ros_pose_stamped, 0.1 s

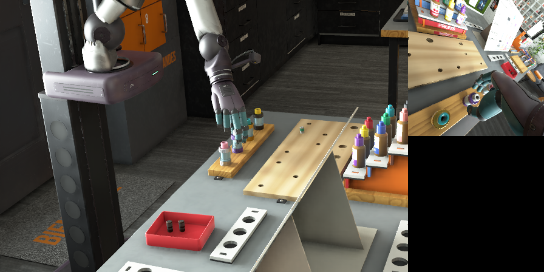R 508 -81 65, 1 1 -100, 67 -74 0, 41, tips 15 19 124, 24 75 125, 6 75 125, -10 41 65, -21 40 59. Base. Camera 1266 -1505 733, -48 79 -38, 87 49 -8
pose: {position: {x: 0.5079, y: -0.0810, z: 0.0653}, orientation: {x: -0.933, y: -0.359, z: -0.007, w: 0.004}}
gripper: {position: 0.0413}
thumb: {thumb_x: 0.0148, thumb_y: 0.0185, thumb_z: 0.1243}
index: {index_x: 0.0237, index_y: 0.0747, index_z: 0.1250}
middle: {middle_x: 0.0064, middle_y: 0.0749, middle_z: 0.1248}
ring: {ring_x: -0.0098, ring_y: 0.0407, ring_z: 0.0655}
little: {little_x: -0.0212, little_y: 0.0398, little_z: 0.0590}
base: {forward: 0.0000, left: 0.0000, turn_left: 0.000}

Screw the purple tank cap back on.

pose: {position: {x: 0.5064, y: -0.0796, z: 0.0658}, orientation: {x: -0.848, y: -0.531, z: -0.003, w: 0.009}}
thumb: {thumb_x: 0.0146, thumb_y: 0.0187, thumb_z: 0.1243}
index: {index_x: 0.0236, index_y: 0.0754, index_z: 0.1249}
middle: {middle_x: 0.0064, middle_y: 0.0748, middle_z: 0.1249}
ring: {ring_x: -0.0098, ring_y: 0.0405, ring_z: 0.0647}
little: {little_x: -0.0216, little_y: 0.0388, little_z: 0.0596}
